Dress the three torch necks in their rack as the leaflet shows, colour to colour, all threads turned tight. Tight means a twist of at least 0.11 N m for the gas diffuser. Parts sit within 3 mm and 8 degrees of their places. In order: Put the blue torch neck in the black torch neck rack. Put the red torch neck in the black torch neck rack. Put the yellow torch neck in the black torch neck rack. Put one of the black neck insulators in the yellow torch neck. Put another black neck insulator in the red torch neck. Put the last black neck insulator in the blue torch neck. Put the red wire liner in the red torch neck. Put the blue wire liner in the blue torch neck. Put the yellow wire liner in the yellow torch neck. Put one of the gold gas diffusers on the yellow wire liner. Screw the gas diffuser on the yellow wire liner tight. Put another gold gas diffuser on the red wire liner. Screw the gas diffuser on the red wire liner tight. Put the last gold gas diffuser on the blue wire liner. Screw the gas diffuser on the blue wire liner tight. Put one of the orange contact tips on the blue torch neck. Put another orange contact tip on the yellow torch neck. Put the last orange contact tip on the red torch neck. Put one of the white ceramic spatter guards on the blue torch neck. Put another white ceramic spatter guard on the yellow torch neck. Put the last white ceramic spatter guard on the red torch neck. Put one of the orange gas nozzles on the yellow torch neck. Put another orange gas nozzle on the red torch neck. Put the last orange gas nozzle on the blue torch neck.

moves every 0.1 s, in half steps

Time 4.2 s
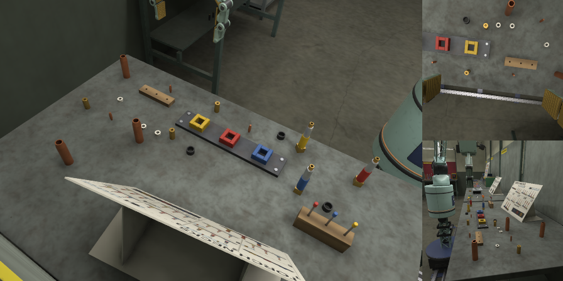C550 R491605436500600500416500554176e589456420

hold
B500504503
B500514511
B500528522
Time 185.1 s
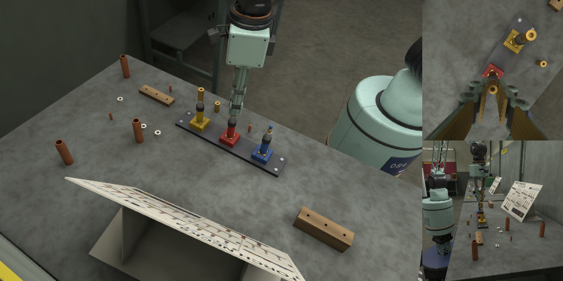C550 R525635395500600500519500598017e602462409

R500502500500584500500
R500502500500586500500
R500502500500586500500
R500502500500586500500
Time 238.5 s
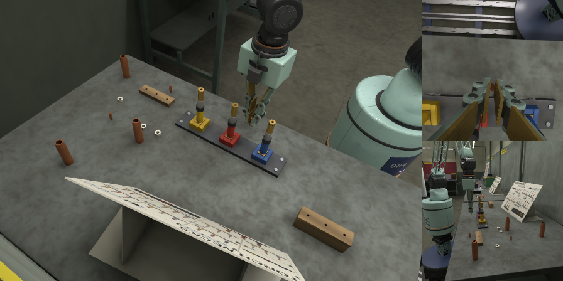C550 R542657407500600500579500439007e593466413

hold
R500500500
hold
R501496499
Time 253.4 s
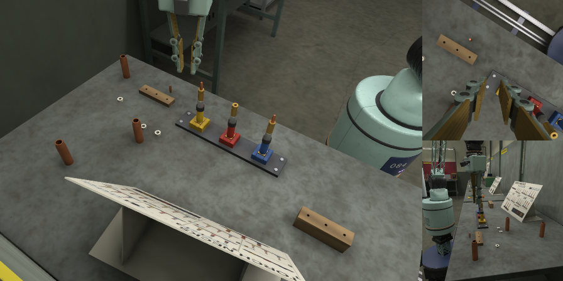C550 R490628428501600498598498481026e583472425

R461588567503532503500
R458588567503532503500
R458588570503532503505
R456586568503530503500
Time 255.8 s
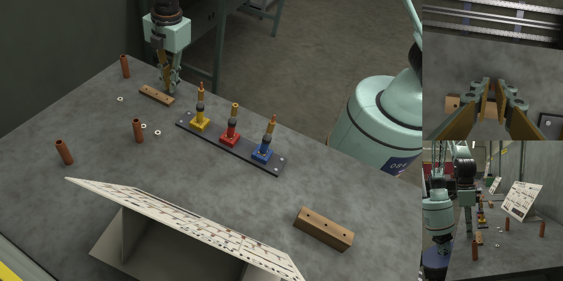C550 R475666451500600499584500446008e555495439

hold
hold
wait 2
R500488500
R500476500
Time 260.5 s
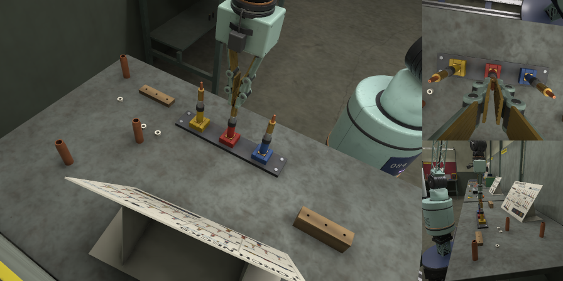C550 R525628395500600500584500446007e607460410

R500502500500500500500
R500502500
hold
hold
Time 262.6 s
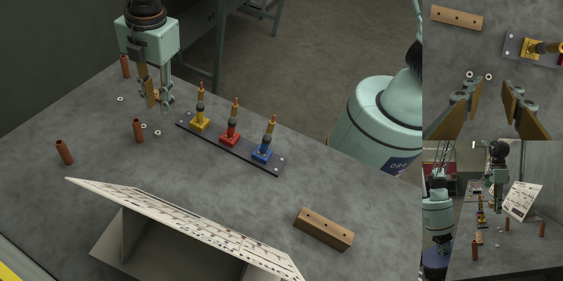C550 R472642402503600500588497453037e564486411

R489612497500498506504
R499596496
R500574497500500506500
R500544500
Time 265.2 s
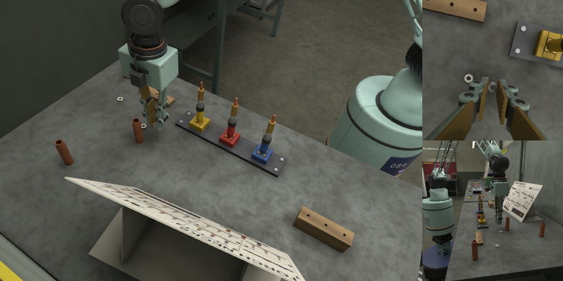C550 R469659401500600500589500454016e555494410

hold
R522480494
R548458487
R572436484
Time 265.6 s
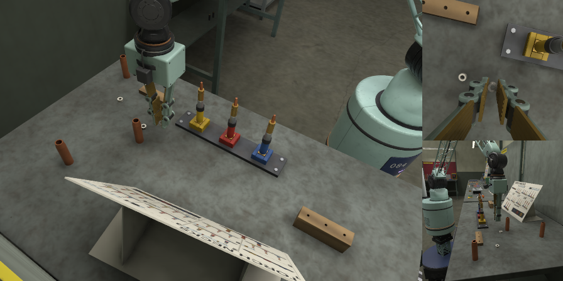C550 R475654400499600499589501454016e559490410

R582434484
R588434481
R588434478
R589434480
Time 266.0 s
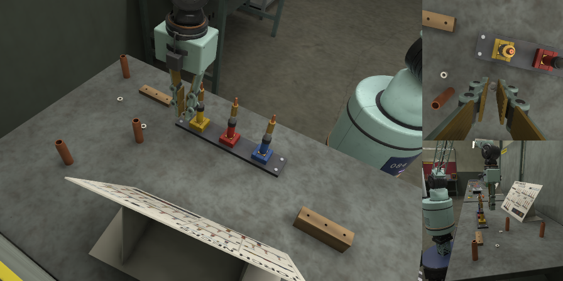C550 R493641396498600500589502454016e577476408

R586432482500500494500
R586430482
R582430478
R587436474
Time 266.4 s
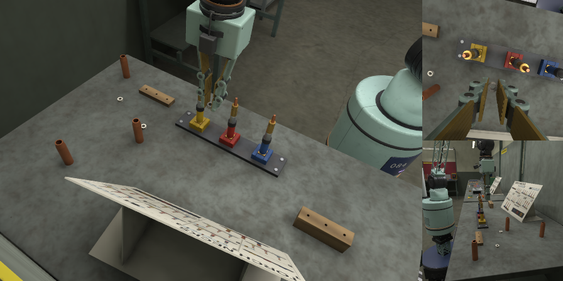C550 R510626391498600500589502454016e597465408

R591444473
R600462470
R604478469
R607494470
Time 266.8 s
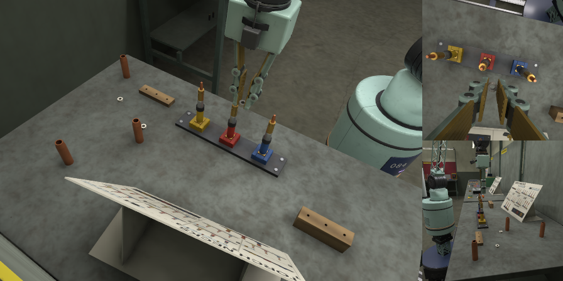C550 R530620385498600500589502454016e615457408

R606500472
R592508477
R572510482
R539510490
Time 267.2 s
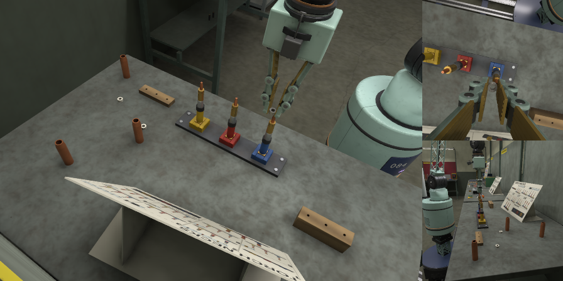C550 R548621381498600500589502454016e628453408

R513508497
hold
hold
hold
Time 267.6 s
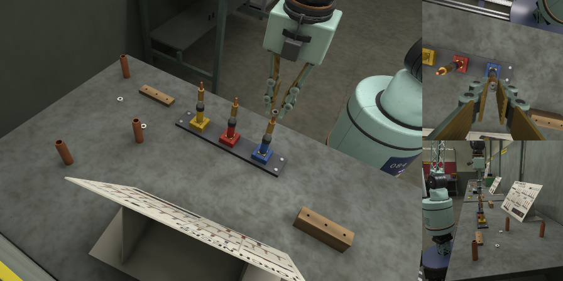C550 R548622381500600500589500454016e627454407

hold
R503506500
R503512500
R501518501
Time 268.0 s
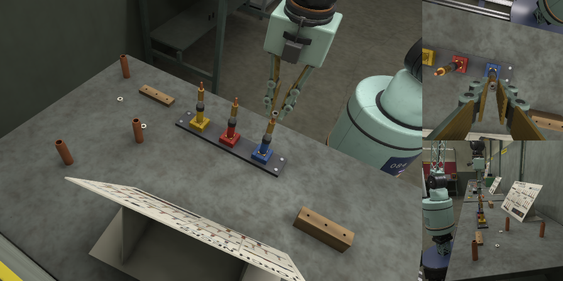C550 R548623381500600500589500454016e627454407

R500522500
R499526499
R500528497
R501518499
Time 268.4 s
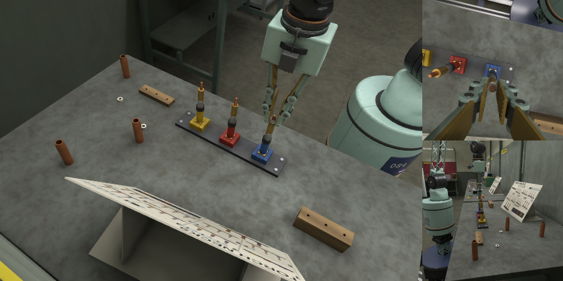C550 R548629381500600500589500454017e622455406

hold
R500504500
hold
hold
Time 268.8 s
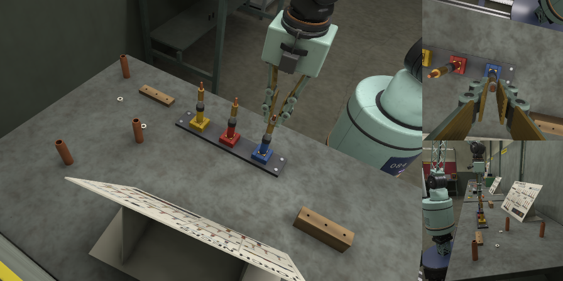C550 R548629381500600500589500454016e622455406

R500502500500500500515
hold
hold
hold
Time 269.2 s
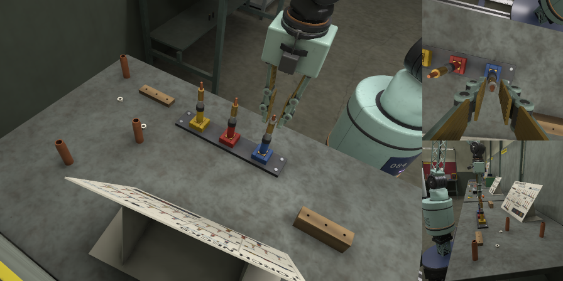C550 R548629381500600500589500454032e622455405

hold
hold
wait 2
R501466499
R496436501
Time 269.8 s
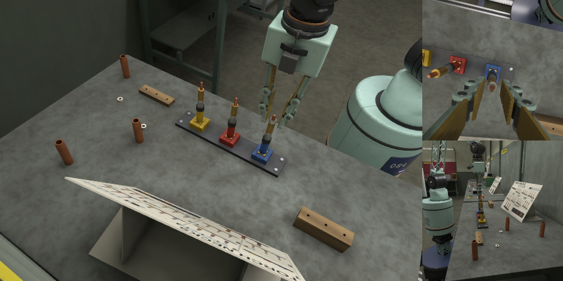C550 R548627380500600500589500454032e624455406

R468432512500496500500
R431460524500494500504
R398488529500492497500
R388500533501490499500
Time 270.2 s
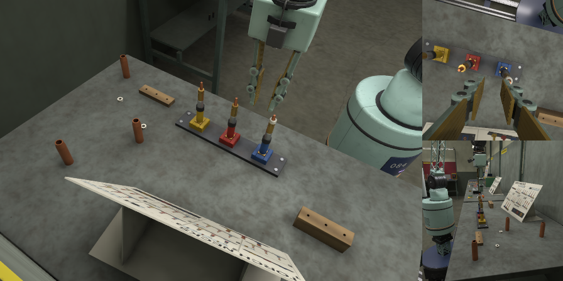C550 R537617384500600499590500457036e622455408

R381510531501490499497
R386512531501490501500
R388522530501490504500
R391534530502488506500
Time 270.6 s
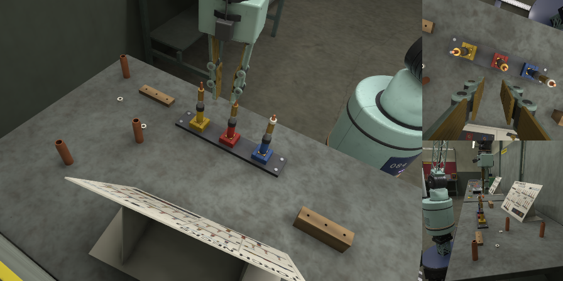C550 R514619391502600499593498464033e603462409

R393546533502488506500
R396556536501490504503
R400560535501490504500
R399560531500490506500
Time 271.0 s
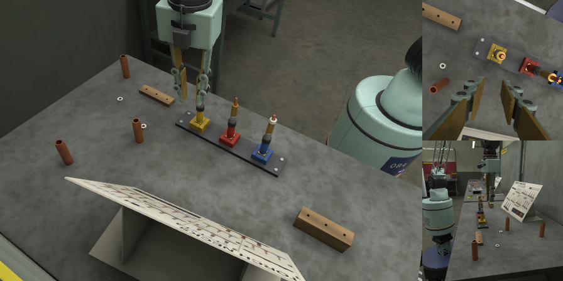C550 R493629397503600499596497471036e583472410

R399560528501490507500
R400560530501490507500
R402564528502488506500
R405566526501488504500
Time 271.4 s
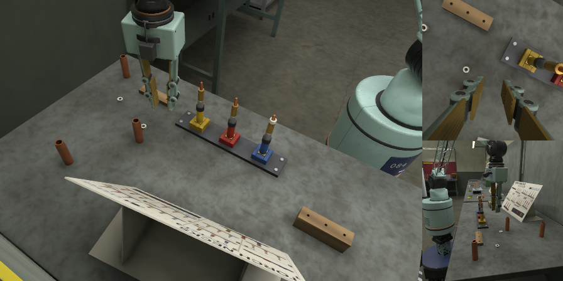C550 R473641403502600500598498478036e565486412

R416578523500490506504
R434586522501490507500
R459586515501492507500
R478576506501494507500
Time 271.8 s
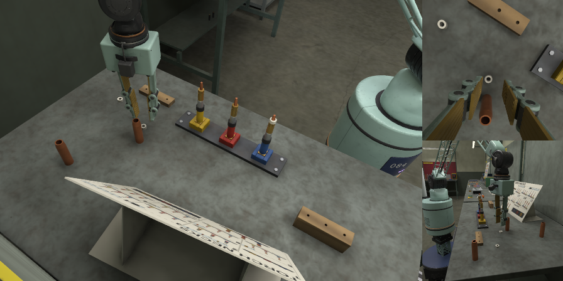C550 R459658407502600500599498485040e550500413

R493550504500496506500
R497522500
R499504499
hold
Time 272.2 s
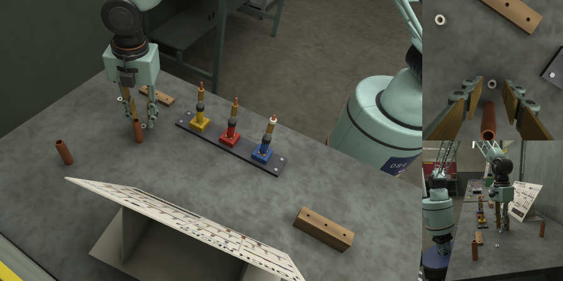C550 R458664407501600499599499487040e547503413

R500502500501500501503
R500502500501500501503
R500500500500500500503
R500500500500500500496
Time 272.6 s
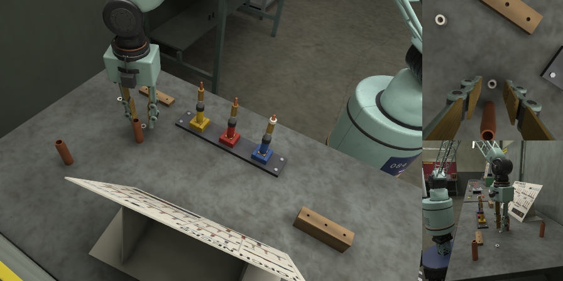C550 R458664407500600500599500487043e547502413

R500500500
hold
hold
R500518500
